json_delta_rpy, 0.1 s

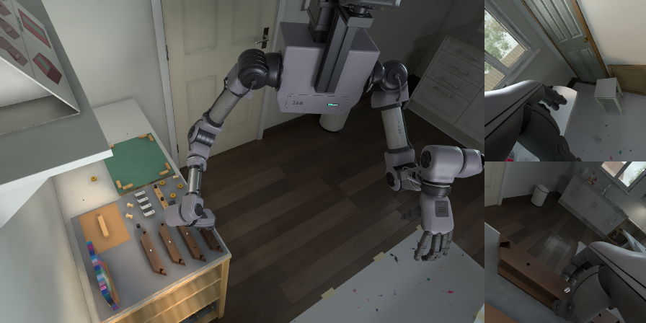R 259 -377 31, -2 3 -100, -51 86 3, 26, tips 15 26 124, 22 67 125, 5 67 125, -11 40 62, -27 38 56. L 520 209 436, 0 0 -100, -100 0 0, 96, tips 15 12 123, 26 -105 124, 5 -106 125, -16 -106 122, -40 -102 103. Base. Camera 911 -323 1142, -67 8 -73, 3 100 8

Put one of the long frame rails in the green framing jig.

{"right": {"position": {"x": -0.1, "y": 0.0, "z": 0.8}, "grip": 0.12, "ring": {"ring_x": 0.0, "ring_y": 0.0, "ring_z": -1.0}}}
